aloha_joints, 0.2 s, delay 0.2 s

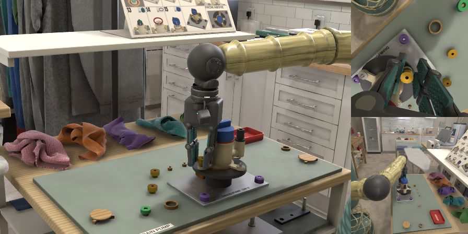R joints 129 46 67 117 -64 -85 -49, 615 -157 108, 1 0 -100, 92 40 1, 24. Torso joints 404. Camera -42 660 533, 64 -71 -30, -73 -68 3
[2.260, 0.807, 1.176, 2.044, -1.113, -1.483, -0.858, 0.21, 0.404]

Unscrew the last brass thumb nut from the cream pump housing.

[2.230, 0.827, 1.213, 2.051, -1.118, -1.505, -1.123, 0.14, 0.405]
